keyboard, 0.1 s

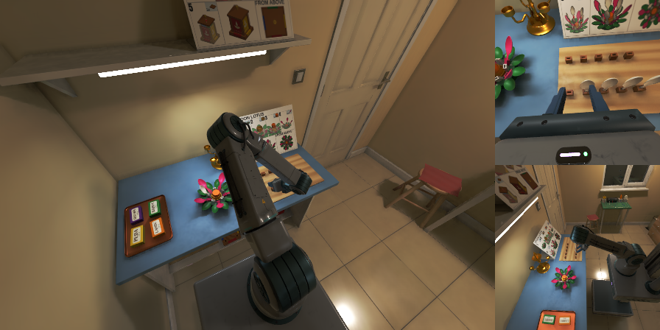R 137 711 563, -31 73 61, 89 0 45, 45. Base. Camera 1628, 0 72 69, 100 0 0

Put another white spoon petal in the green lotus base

> d4 f5 w3
